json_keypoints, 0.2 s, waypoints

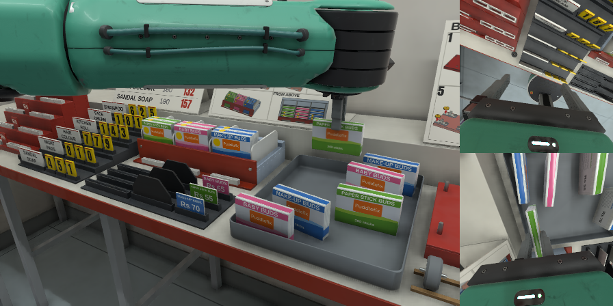R 613 -604 977, 2 1 -100, -97 23 -1, 18. L 557 248 1102, 0 0 -100, 0 -100 0, 110. Base. Camera -194 -627 1226, 87 32 -38, 33 -94 -5
{"right": {"points": [611.2, -604.8, 1096.6, 631.5, -608.5, 976.8, 594.4, -599.7, 976.3]}, "left": {"points": [557.1, 247.9, 1222.1, 556.9, 183.0, 1102.0, 556.8, 313.0, 1102.2]}, "base": [0.0, 0.0, 0.000]}

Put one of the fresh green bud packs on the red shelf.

{"right": {"points": [615.9, -587.3, 1137.1, 633.2, -590.6, 1017.1, 599.9, -582.7, 1017.0]}, "left": {"points": [557.6, 247.8, 1221.9, 557.4, 182.9, 1101.8, 557.3, 312.9, 1101.9]}, "base": [0.0, 0.1, 0.000]}
